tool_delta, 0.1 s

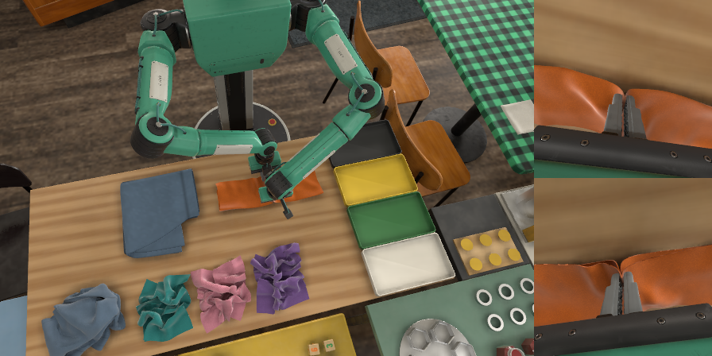R 35 1256 566, 5 98 -17, 97 0 25, 4. L 64 1254 483, -5 99 17, -97 -1 -25, 4. Base. Camera 1293, 3 91 41, 100 -3 0

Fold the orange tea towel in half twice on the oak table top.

R496497470500500500500 L494504469500500500499 B500500500
